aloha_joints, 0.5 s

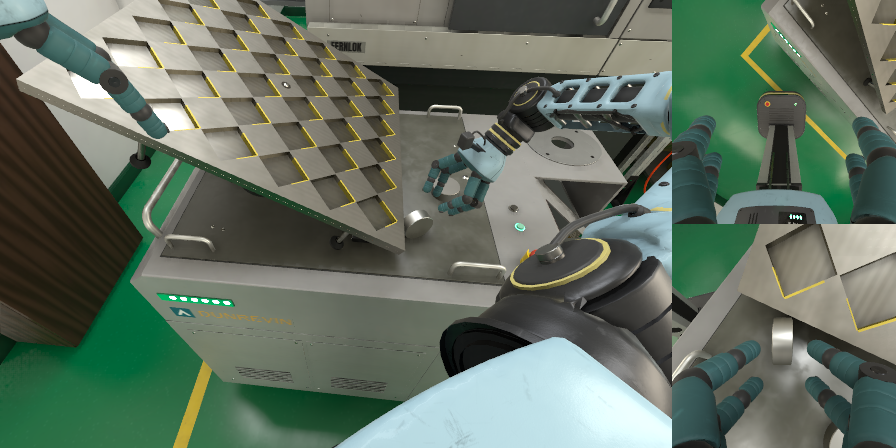R joints 33 108 -65 87 -30 68 157, 336 -505 976, 21 57 -79, 95 -31 2, 39, tips 19 -27 131, 19 27 131, -19 27 131, -19 -27 131. L joints 125 7 -84 71 -59 109 -19, 411 -20 1289, 0 0 -100, 0 -100 0, 112, tips 19 66 131, 19 -66 131, -19 -66 131, -19 66 131. Torso joints 747. Camera 112 -52 1443, 50 -41 -77, -63 -77 0
[2.178, 0.121, -1.466, 1.234, -1.033, 1.910, -0.330, 1.00, 0.019, 0.066, 0.131, 0.019, -0.066, 0.131, -0.019, -0.066, 0.131, -0.019, 0.066, 0.131, 0.576, 1.882, -1.141, 1.523, -0.530, 1.194, 2.747, 0.35, 0.019, -0.027, 0.131, 0.019, 0.027, 0.131, -0.019, 0.027, 0.131, -0.019, -0.027, 0.131, 0.747]

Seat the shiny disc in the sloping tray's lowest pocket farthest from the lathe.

[2.178, 0.121, -1.466, 1.233, -1.033, 1.910, -0.330, 1.00, 0.019, 0.066, 0.131, 0.019, -0.066, 0.131, -0.019, -0.066, 0.131, -0.019, 0.066, 0.131, 0.560, 1.858, -1.157, 1.516, -0.519, 1.165, 2.763, 0.35, 0.019, -0.028, 0.131, 0.019, 0.028, 0.131, -0.019, 0.027, 0.131, -0.019, -0.027, 0.131, 0.747]
